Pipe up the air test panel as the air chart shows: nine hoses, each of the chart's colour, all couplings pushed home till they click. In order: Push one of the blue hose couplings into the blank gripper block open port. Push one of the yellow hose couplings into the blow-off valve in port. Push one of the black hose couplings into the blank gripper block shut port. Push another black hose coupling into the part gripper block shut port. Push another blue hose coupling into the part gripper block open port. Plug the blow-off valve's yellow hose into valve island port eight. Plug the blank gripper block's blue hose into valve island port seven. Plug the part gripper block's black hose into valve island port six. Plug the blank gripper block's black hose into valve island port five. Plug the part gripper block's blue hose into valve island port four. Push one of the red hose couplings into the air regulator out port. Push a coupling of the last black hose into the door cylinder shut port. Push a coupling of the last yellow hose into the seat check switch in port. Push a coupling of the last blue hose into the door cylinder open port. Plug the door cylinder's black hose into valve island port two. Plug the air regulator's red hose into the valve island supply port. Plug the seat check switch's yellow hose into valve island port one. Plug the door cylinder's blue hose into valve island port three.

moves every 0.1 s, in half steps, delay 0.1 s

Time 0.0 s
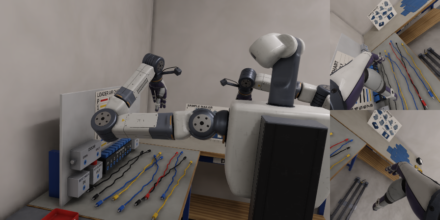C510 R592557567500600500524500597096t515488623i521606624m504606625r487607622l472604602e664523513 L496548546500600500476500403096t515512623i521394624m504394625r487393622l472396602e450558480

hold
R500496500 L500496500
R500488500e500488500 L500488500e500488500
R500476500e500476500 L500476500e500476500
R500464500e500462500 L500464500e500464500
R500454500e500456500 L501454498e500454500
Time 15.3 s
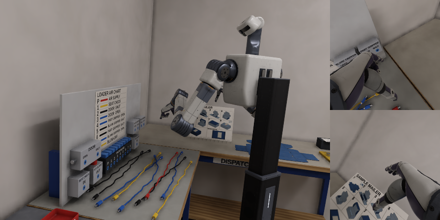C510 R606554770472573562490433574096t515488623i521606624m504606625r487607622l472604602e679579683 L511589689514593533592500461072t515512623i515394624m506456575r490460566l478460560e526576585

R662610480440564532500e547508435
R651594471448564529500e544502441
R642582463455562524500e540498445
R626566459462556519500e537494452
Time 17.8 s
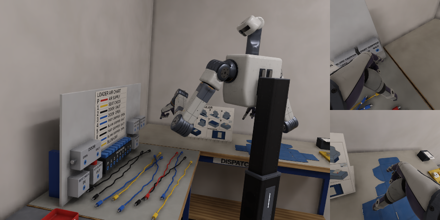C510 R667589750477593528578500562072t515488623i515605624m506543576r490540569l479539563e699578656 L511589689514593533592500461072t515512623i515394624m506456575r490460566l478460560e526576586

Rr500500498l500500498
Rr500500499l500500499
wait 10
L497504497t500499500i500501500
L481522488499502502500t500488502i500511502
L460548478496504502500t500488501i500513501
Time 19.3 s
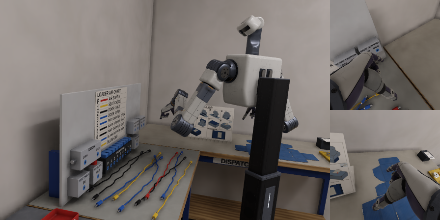C510 R668589750477593528578500562072t515488623i515605624m506543574r490540566l478539560e699578656 L510590688514593533592500461067t515509624i515398625m506456575r490460566l478460560e526576584

L437574466496506502500t500487499i500515495
L422588458496508502500t500490493i500512490
L415596452495510503500t500488486i501513483
L415594454495510503500t501489485i501511488
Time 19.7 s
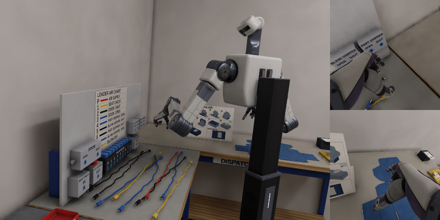C510 R667589750477593528578500562072t515488623i515605624m506543574r490540566l478539560e699578656 L496607681514595529590500456039t516491618i516419614m506456575r490460566l478460560e523573573

L415596454495510503500t501488489i501510493e475472465
L419598456495508503500t501488495i501509499
L437608463496506502500i501505500
L456614474499504502500t500497499i500505500
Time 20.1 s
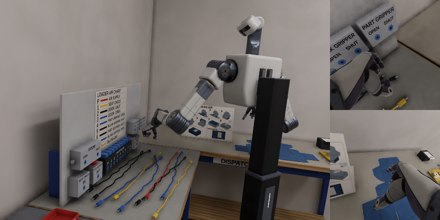C510 R667589750477593528578500562072t515488623i515605624m506543574r490540566l478539560e699578656 L481624673514596524587499451020t517478607i517430608m506456575r490460566l478460560e519569569

L478598489499502502500t500499499i500502499
L494570498t500495498i501510496m500500498r500499498l501500498
L503536503t500497500i500501500m500501500r500499500l501501500
L503514500t500499500i500501500
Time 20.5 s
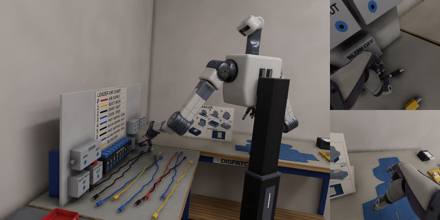C510 R667589750477593528578500562072t515488623i515605624m506543574r490540566l478539560e699578656 L477642670515596523586499450012t517473606i518437606m506456573r490460565l479460559e521571572

Lt501491497i501507497m500500498r500500499l500500499
Lt501499500i500499501m500499500r500501500l500499500
hold
Lt500504502m500500502r500500501l500500501
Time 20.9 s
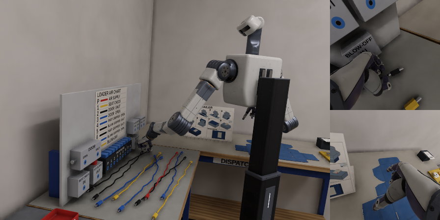C510 R667589750477593528578500562072t515488623i515605624m506543574r490540566l478539560e699578656 L477642670514596523586500450007t517469605i518438606m506456573r490460566l479461559e521572573

hold
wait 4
L500502500
L500512503
L500524506
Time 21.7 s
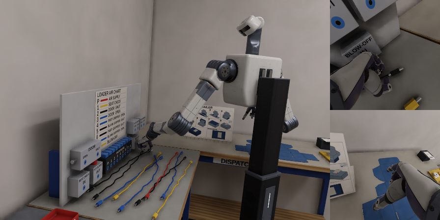C510 R667589750477593528578500562072t515488623i515605624m506543574r490540566l478539560e699578656 L477643670514596523586500450011t517472606i518435608m506457575r490460566l479461560e521572573

L500528506
L502522504
L501516498500500500500i499499501
Li499498501
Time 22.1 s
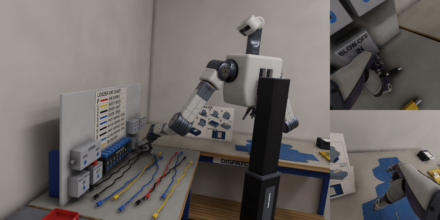C510 R668589750477593528578500562072t515488623i515605624m506543574r490540566l478539560e699578656 L477646672513596524586501450011t517472606i518436607m506457575r490460566l479461560e523573575

hold
Li499497502
hold
Lt500495500i500503501
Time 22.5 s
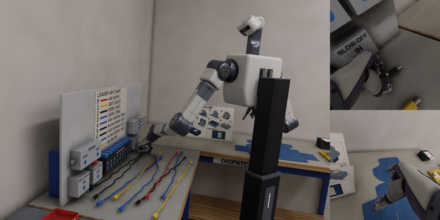C510 R668589750477593528578500562072t515488623i515605624m506543574r490540566l478539560e699578656 L477647672513596524586501449012t517472606i517434608m507457574r490460566l479461560e523573575

L500508497i501505500
Li501506500
Lt500498500i501506500
Li500506500
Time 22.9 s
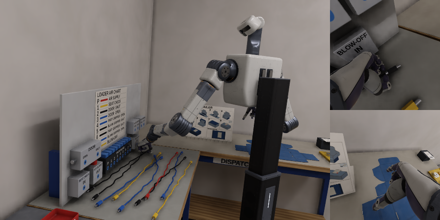C510 R668589750477593528578500562072t515488623i515605624m506543574r490540566l478539560e699578656 L477647672513596524586501449005t517467606i518439608m507457574r490460566l479461560e523573576

Lt500499500i500506499
Lt500498500i500506499
Lt500497500i501506499
Lt500496500i501506499
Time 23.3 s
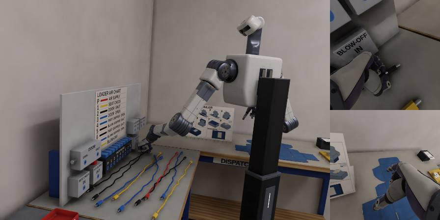C510 R668589750477593528578500562072t515488623i515605624m506543574r490540566l478539560e699578656 L477647672513596524586501449000t517465607i519445609m507457573r490460566l479461560e523573576

Li501506499
Lt501496499i501506498
Lt501499499i501503498
Lt501496497i501505496m500500499r500500498l500500498
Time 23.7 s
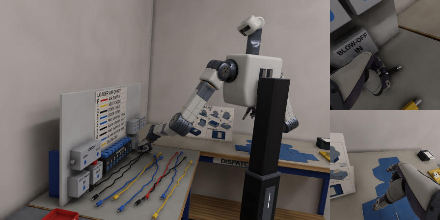C510 R668589750477593528578500562072t515488623i515605624m506543574r490540566l478539560e699578656 L477647672513596524586501449000t517464607i519447609m507457574r490460566l479461560e523573576

Lt501495497i501506496m500500497r500500497
Lm500500497l501500497
Lm500500497r500500497
Lm500500497r500500497l501499498
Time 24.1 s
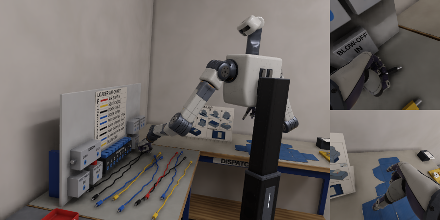C510 R668589750477593528578500562072t515488623i515605624m506543574r490540566l478539560e699578656 L477647672513596524586500449000t517465606i519448608m507457571r490460563l479461557e523573576

Lm500500497l500500498
Lm500500497r500500497l500500498
Lm500500497l500500498
Lr500499497l500499498
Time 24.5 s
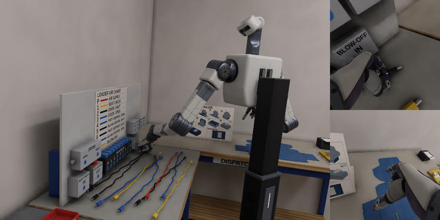C510 R668589750477593528578500562072t515488623i515605624m506543574r490540566l478539560e699578656 L477647672514596524586500449000t517464606i519448608m507456567r490460560l479460554e523573576

L503502497m500499498
L503498497l500499499
L501490498r500499499
L502484501
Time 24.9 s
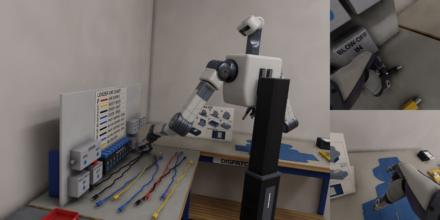C510 R667589750477593528578500562072t515488623i515605624m506543574r490540566l478539560e699578656 L477646671514596523586500450000t517464606i519448608m507455565r490458558l478459553e523573575

L514478515t501496498i501505497
L530478529t500497499i500504498m500500501r500500501
L547482547m500501502l501501501e517516523
L556490557r500501502l501501502e523520534
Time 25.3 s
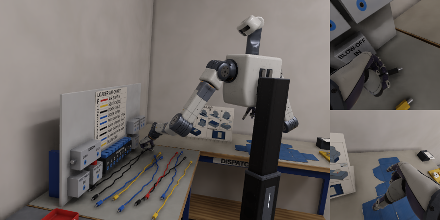C510 R667589750477593528578500562072t515488623i515605624m506543574r490540566l478539560e699578656 L483642676514596524586500450000t517465607i519448609m507456565r490458558l478459553e525575577

L564498564m500500502
L566504564500498500500
L563508561
L563510561500498500500m500500501
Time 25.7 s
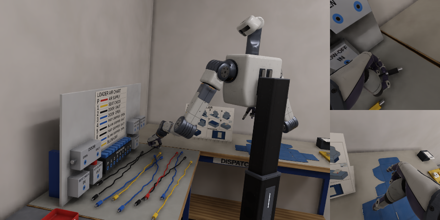C510 R667589750477593528578500562072t515488623i515605624m506543574r490540566l478539560e699578656 L494642687514596524587500450000t517465607i519448609m507456567r490459560l479460554e530578583

L562514560500496500500
L560514559
L550510549
L535506533499498502500e519504530
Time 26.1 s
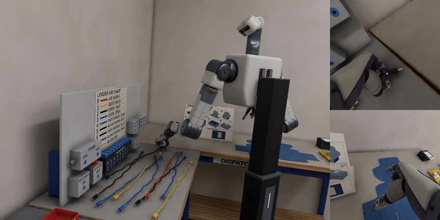C510 R667589750477593528578500562072t515488623i515605624m506543574r490540566l478539560e699578656 L506645699514596524588500452000t517465607i519448609m507456568r490459560l479460554e539582594

L518504516
hold
hold
hold
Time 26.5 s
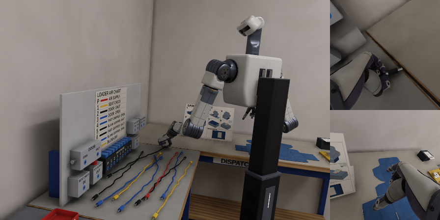C510 R667589750477593528578500562072t515488623i515605624m506543574r490540566l478539560e699578656 L509646702513596524588500453000t517465607i519448609m507456568r490459560l479460554e542583598

hold
hold
hold
hold
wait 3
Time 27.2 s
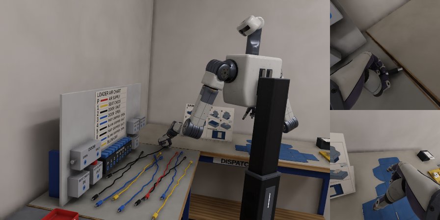C510 R667589750477593528578500562072t515488623i515605624m506543574r490540566l478539560e699578656 L509646702513596524588500453000t517465607i519448609m507456568r490459560l479460554e542583598

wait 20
Lt501497499i501503498r500500501
Lt500503500i499495499m500500502r500500502l500500502
Lt500510501i498484499m500500505r499499503l500500503
Lt499512499i497481499m500500505r499500503l500500503
Lt499511500i498485500m500501504r500500502
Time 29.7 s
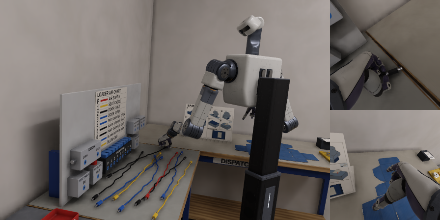C510 R667589750477593528578500562072t515488623i515605624m506543574r490540566l478539560e699578656 L509646702513596524588500453013t517473607i517434608m507456572r490458563l479460557e542583598

Lm500500502r500500502l500500502
Lr500500502
Lt500501500l500501501
L500496500498500496500r500501501
L500488500493500483500
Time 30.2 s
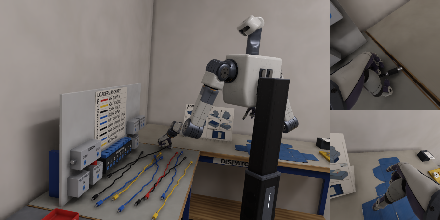C510 R667589750477593528578500562072t515488623i515605624m506543574r490540566l478539560e699578656 L509646702513596524588500453023t516479607i516427608m507456574r490459565l478460559e542583598

L500478500487500472500
L501474498482500469500
L501460496484498473500
L500430484492496485500
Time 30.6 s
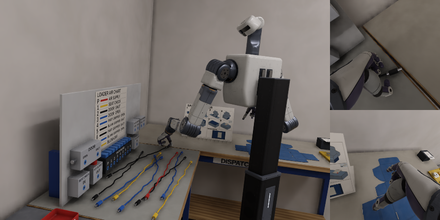C510 R667589750477593528578500562072t515488623i515605624m506543574r490540566l478539560e699578656 L510642701527595517587483453023t516479607i516427608m507456574r490459566l478461559e538581601

L488416460500486497500
L454438422505468510500
L421474396505452515500e506504417
L406494385504446520500e512502420
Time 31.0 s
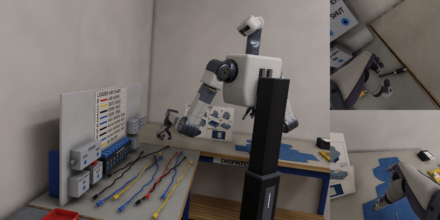C510 R668589750477593528578501562072t515488623i515605624m506543574r490540566l478539560e699578656 L507629694529594518591479463023t516479607i516427608m507456574r490459566l478461559e536581595

L402500384501444520500e515502431
L403504386501444520500e519502442
L408518392500448518500e520502456
L425552413498458517500e519502479
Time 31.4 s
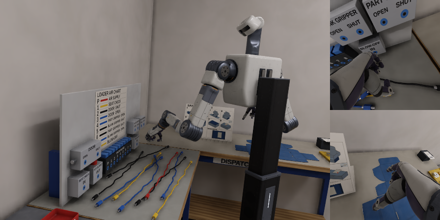C510 R667589750477593528578500562072t515488623i515605624m506543574r490540566l478539560e699578656 L487628672508596528600492500023t516479607i516427608m507456574r490459566l478461559e538581580

L442576441498470511500
L452572476498484506500
L459548498
L476522506
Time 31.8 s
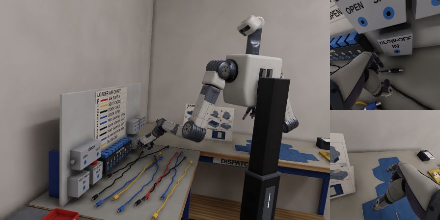C510 R668589750477593528578500562072t515488623i515605624m506543574r490540566l478539560e699578656 L473639659495596527598499521023t516479607i516427608m507456574r490459566l478461559e540582579

hold
hold
hold
L500500500
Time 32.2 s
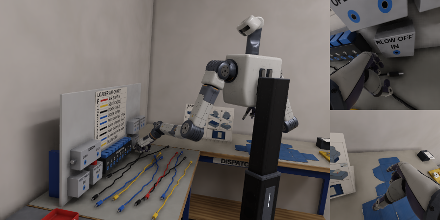C510 R667589750477593528578500562072t515488623i515605624m506543574r490540566l478539560e699578656 L470642660494596527598500522023t516479607i516427608m507456574r490459566l478461559e539582581

hold
hold
hold
hold
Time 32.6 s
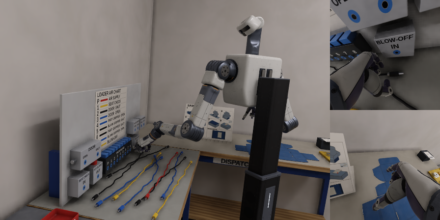C510 R667589750477593528578500562072t515488623i515605624m506543574r490540566l478539560e699578656 L470642660494596527598500522023t516479607i516427608m507456574r490459566l478461559e539582581

hold
hold
hold
L496514499t501495500i501505500
L493526496
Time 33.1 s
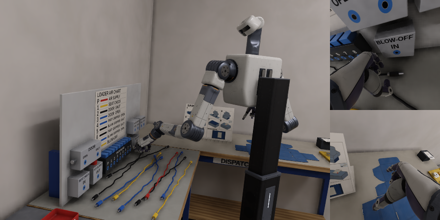C510 R667589750477593528578500562072t515488623i515605624m506543574r490540566l478539560e699578656 L470642660494596527598500522023t516479607i516427608m507456574r490459566l478461559e539582581

L495530496i501505500
L497524497t500498500i500504500
hold
Lt500498500
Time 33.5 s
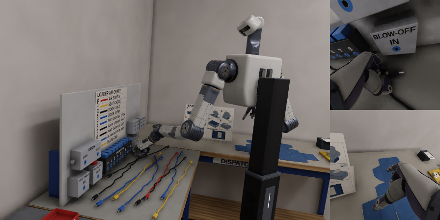C510 R668589750477593528578500562072t515488623i515605624m506543574r490540566l478539560e699578656 L469647659494596527598500522015t517475607i517434608m507456574r490459566l478461559e539582582

Lt500499499i500502499
Lt500497498i501504498m500500497r500500498l501500498
Lt500496499i501505499r500500497
Lt500497499i500503499m500500497r500500497l501500497
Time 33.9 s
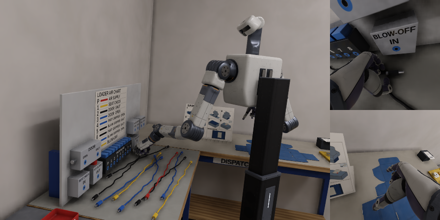C510 R668589750477593528578500562072t515488623i515605624m506543574r490540566l478539560e699578656 L469647659495596527598499522013t517474606i518437607m507456572r490459565l479461558e539582582

Lt500497500i500502501m499500503r500500502l500500502
Lt500495500i500503501
Li500504501m500500503
Lt500495500i501504500
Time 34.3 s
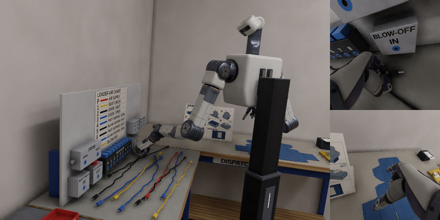C510 R668589750477593528578500562072t515488623i515605624m506543574r490540566l478539560e699578656 L469647659494596527598499522008t518471606i518440608m506457574r490460566l479461559e539582582

Lt500495500i501505500
Lt500495500i501505500
Lt500495499i500505500
Lt499495500i500505500
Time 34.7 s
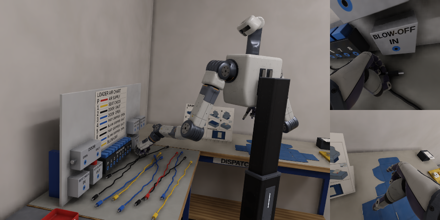C510 R668589750477593528578500562072t515488623i515605624m506543574r490540566l478539560e699578656 L469647659494596527598500522002t518468607i519446608m506457574r490459566l479461560e539582582

Li500505499
L500506497t500501500i501505499
Lt500498499i501502499
Lt500495497i501504497m500500498r500500498l500500498
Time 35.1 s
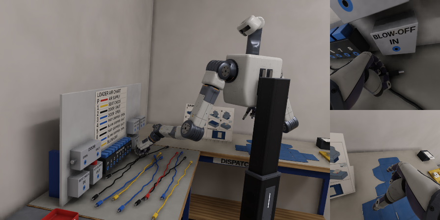C510 R668589750477593528578500562072t515488623i515605624m506543574r490540566l478539560e699578656 L469647659494596527598500522000t518467607i519449608m507457574r490459566l479461560e539582582

Lm500500497r500500497l501500497
Lm500500497
Lm500500497r500500497l501499497
Lm500500497r500500497
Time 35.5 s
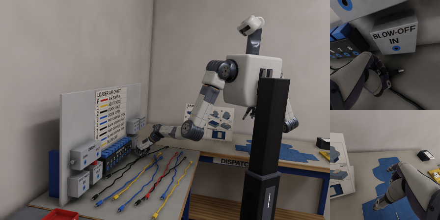C510 R668589750477593528578500562072t515488623i515605624m506543574r490540566l478539560e699578656 L469647659494596527598500522000t519465606i519449608m507456571r490460563l479461557e539582582

Lm500500497l500500498
Lm500500497r500500497l500500498
Lm500500497
Lm500500497r500499498l500499498
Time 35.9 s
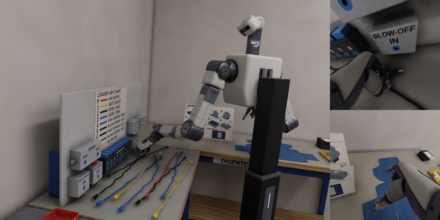C510 R668589750477593528578500562072t515488623i515605624m506543574r490540566l478539560e699578656 L469647659494596527598500522000t519465606i519449608m507456567r490460560l479460554e539582582

L497502497m500499498
L497498497m500499498r500499499l500499499
L497492497r500499499
L499484502t499497499m499500500
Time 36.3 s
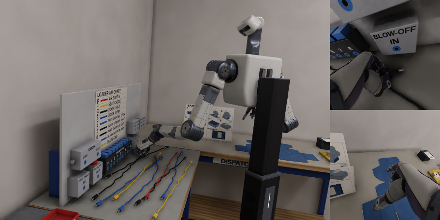C510 R667589750477593528578500562072t515488623i515605624m506543574r490540566l478539560e699578656 L469647659494596527598500522000t519465606i519449608m507455565r490459558l478459552e539582582

L512480516500506500500i500503499m500501502r500500501l500500501
L528478535500516500500m500501503l501501502
L542486558500526500500r500500502e495500509
L547494576500530500500e491500519
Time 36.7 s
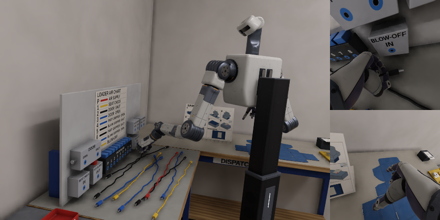C510 R667589750477593528578500562072t515488623i515605624m506543574r490540566l478539560e699578656 L473643663496596527599500515000t518466607i519448608m507456566r490458559l479460554e539582582

L548504585500532500500m500500501l500500501e491500532
L547506586500532500500
L545510588500532500500
L541512587501530498500
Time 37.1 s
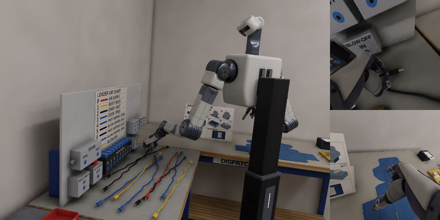C510 R667589750477593528578500562072t515488623i515605624m506543574r490540566l478539560e699578656 L482644680502596527600500493000t518466607i519448608m507457567r490458560l479460555e538582588

L531510570501524498500
L520508550502518501500
L511504523
L505502507500504500500
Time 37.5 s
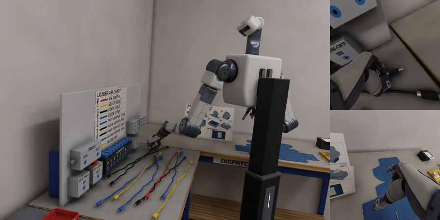C510 R667589750477593528578500562072t515488623i515605624m506543574r490540566l478539560e699578656 L489646693506596527597500478000t518466607i519448608m507457567r490458560l479460555e537582597

hold
hold
hold
hold
hold
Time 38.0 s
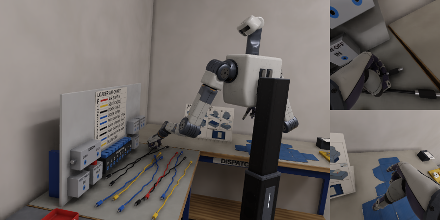C510 R667589750477593528578500562072t515488623i515605624m506543574r490540566l478539560e699578656 L489646693506596527597500477000t518466607i519448608m507457567r490458560l479460555e537581597

hold
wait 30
Lt499501499i500497499m500500502r500501502l500500501
Lt499508500i499487500m500500505r500500502l501501503
Lt499511500i498480500m500500505r499499503l500501504
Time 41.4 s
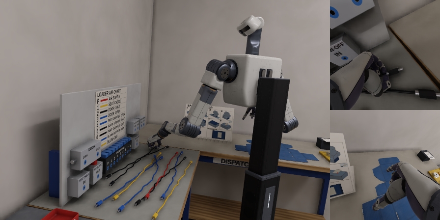C510 R667589750477593528578500562072t515488623i515605624m506543574r490540566l478539560e699578656 L489646693506596527597500477000t518467606i519446608m507457569r490459561l478460555e537581597

Lt499511500i498483500m500500505r499500503l500501504
Lt499507500r500500502l500500502
hold
Lr500501501
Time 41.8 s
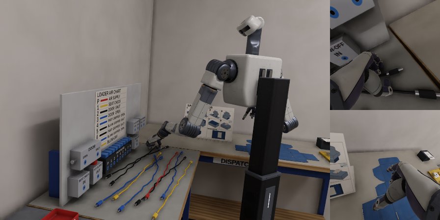C510 R667589750477593528578500562072t515488623i515605624m506543574r490540566l478539560e699578656 L489646693506596527597500477022t516479606i517427608m507457575r490458564l478461559e537581597

L500498500500500497500
L500488500498500487500r500501501
L500478500494500473500
L500474500492500466500
